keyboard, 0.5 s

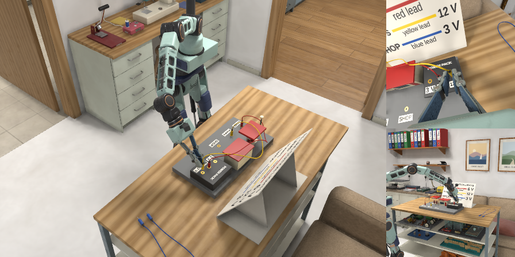R 34 1079 1012, 51 76 -41, -65 2 -76, 11. Base. Camera 1201, 0 66 75, 100 -1 0

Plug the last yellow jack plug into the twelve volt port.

> d1 f13 s3 x11
